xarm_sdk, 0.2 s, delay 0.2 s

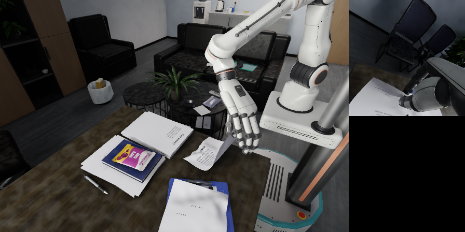R 261 469 957, 10 9 -99, -91 42 -5, 39, tips 22 60 178, 24 80 179, 6 162 176, -19 160 169, -40 150 144. Camera 173 1021 1416, 42 -68 -60, -86 -51 -1
arm.set_servo_cartesian([260.7, 468.9, 957.1, -176.9, 7.0, -114.3])
arm.set_gripper_position(245)
arm.move_thumb(21.8, 60.0, 177.9)
arm.move_index(23.7, 79.6, 178.9)
arm.move_middle(6.1, 161.7, 176.3)
arm.move_ring(-19.2, 160.0, 169.2)
arm.move_little(-39.8, 150.2, 143.8)

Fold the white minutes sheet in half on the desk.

arm.set_servo_cartesian([260.3, 468.0, 945.3, -192.8, 2.2, -117.4])
arm.set_gripper_position(149)
arm.move_thumb(25.6, 99.8, 159.8)
arm.move_index(29.6, 42.4, 161.0)
arm.move_middle(6.1, 161.0, 176.1)
arm.move_ring(-19.3, 160.2, 169.1)
arm.move_little(-40.6, 152.9, 141.9)
